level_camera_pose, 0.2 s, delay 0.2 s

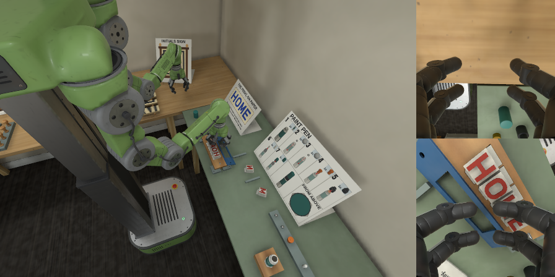R 43 850 651, 0 100 1, -97 0 26, 15, tips 18 -16 131, 18 15 131, -18 16 131, -18 -15 131. L -197 805 1061, 0 100 0, 95 0 33, 54, tips 18 35 147, 18 -35 147, -18 -35 146, -18 36 147. Base. Camera 920, -1 78 63, 100 1 0
R511712413500600501403500526015t500500500i500500500m500500500r500500500 L451701515500600500595500533054t500500500i500500500m500500500r500500500 B500500500

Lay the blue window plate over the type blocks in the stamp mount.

R516712414500600500432500573024t500497500i500503500m500503500r500497500 Lt500499500
